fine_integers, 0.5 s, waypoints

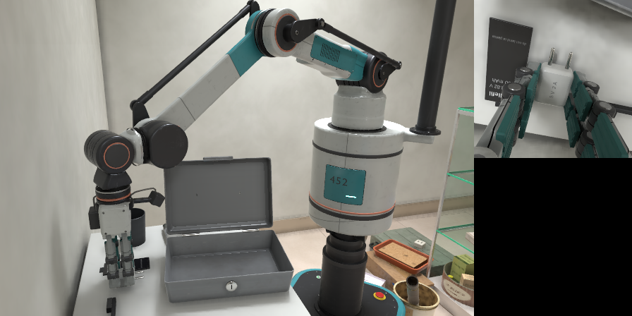R 804 -286 31, 0 0 -100, 71 71 0, 35. Camera 1244 230 469, -83 -47 -30, -49 87 1
80416,-28638,3056,-12018,-29004,-28,3544

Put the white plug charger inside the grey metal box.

78407,-25646,9268,-9393,-29936,-45,2903
